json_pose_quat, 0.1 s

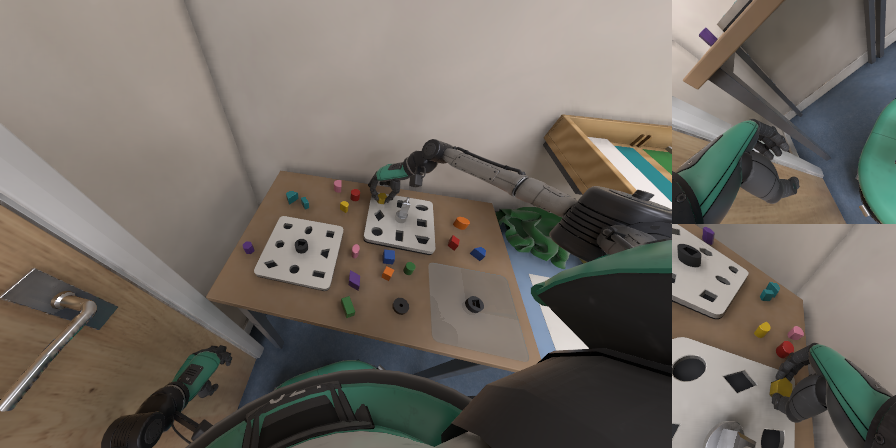R 563 -324 842, 0 -1 -100, 71 71 0, 20, tips 15 30 124, 23 62 124, 7 69 125, -10 43 56, -22 42 51. L 245 238 644, 0 1 -100, -88 47 1, 40, tips 15 -19 125, 21 -74 125, 4 -74 125, -12 -75 122, -27 -77 109. Base. Camera 105 -22 1352, 60 -19 -78, -28 -96 2
{"right": {"position": [0.563, -0.324, 0.842], "rotation": [0.003, 0.383, 0.924, -0.002], "gripper": 0.020, "thumb": [0.015, 0.030, 0.124], "index": [0.023, 0.062, 0.124], "middle": [0.007, 0.069, 0.125], "ring": [-0.010, 0.043, 0.056], "little": [-0.022, 0.042, 0.051]}, "left": {"position": [0.245, 0.238, 0.644], "rotation": [0.001, -0.514, 0.858, 0.005], "gripper": 0.040, "thumb": [0.015, -0.019, 0.125], "index": [0.021, -0.074, 0.125], "middle": [0.004, -0.074, 0.125], "ring": [-0.012, -0.075, 0.122], "little": [-0.027, -0.077, 0.109]}, "base": [0.000, 0.000, 0.000]}

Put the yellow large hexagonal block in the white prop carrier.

{"right": {"position": [0.563, -0.324, 0.840], "rotation": [0.004, 0.383, 0.924, -0.002], "gripper": 0.006, "thumb": [0.016, 0.051, 0.117], "index": [0.022, 0.057, 0.123], "middle": [0.006, 0.055, 0.120]}, "left": {"thumb": [0.015, -0.019, 0.124], "index": [0.021, -0.075, 0.125], "middle": [0.004, -0.075, 0.125]}}
